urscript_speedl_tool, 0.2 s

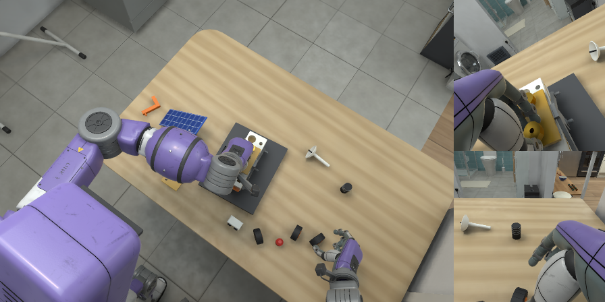R 276 973 96, -30 86 42, 82 0 57, 38, tips 15 11 125, 15 83 126, 6 43 74, -10 40 66. L 45 939 305, 0 100 0, -37 0 -93, 16, tips 14 -29 124, 25 -61 126, 6 -60 125, -10 -42 56. Base. Camera 1058, 0 94 34, 100 0 0

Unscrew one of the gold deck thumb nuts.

speedl(in_tool([0.000, 0.000, 0.000, 0.00, 0.00, 0.00]), a=5) # right
rq_move(154) # right
set_thumb([0.000, 0.000, 0.000]) # right
set_index([0.000, 0.000, 0.000]) # right
set_middle([0.000, 0.000, 0.000]) # right
set_ring([0.000, 0.000, 0.000]) # right
speedl(in_tool([-0.002, -0.001, -0.001, 0.01, -0.02, 0.62]), a=5) # left
rq_move(209) # left
set_thumb([-0.010, 0.042, 0.010]) # left
set_index([0.005, -0.030, 0.010]) # left
set_middle([0.000, -0.015, 0.005]) # left
set_ring([0.006, 0.005, 0.005]) # left
set_base([0.000, 0.000, 0.00])
